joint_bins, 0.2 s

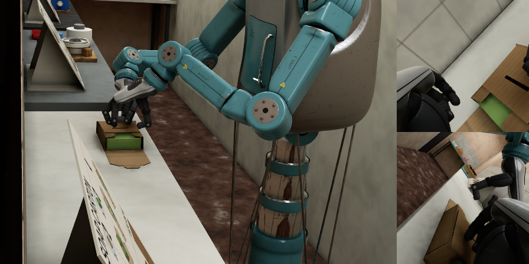R joints 28 25 -33 88 82 -60 -75, 462 -65 30, 22 35 -91, -1 93 36, 20, tips 16 22 107, 17 71 107, 6 44 74. L joints 33 17 -45 107 11 -83 41, 481 68 66, 0 -5 -100, -99 15 -1, 30, tips 16 -16 108, 16 -78 108, 6 -43 75. Torso joints 370. Camera 749 1558 549, -28 -91 -30, -96 27 8

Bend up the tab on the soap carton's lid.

128 128 128 128 128 128 128 56 128 128 128 128 128 128 128 128 128 125 149 133 135 150 147 104 66 128 127 128 129 129 128 128 128 128 128
